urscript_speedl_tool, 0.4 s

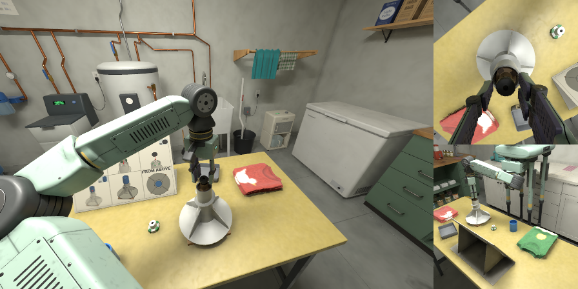R -42 331 349, 0 100 0, -94 0 35, 39. Base. Camera 1369, 0 52 86, 100 0 0

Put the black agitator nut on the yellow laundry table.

speedl(in_tool([0.000, 0.000, 0.000, 0.00, 0.00, 0.01]), a=5)
rq_move(201)
set_base([0.000, 0.000, 0.000])
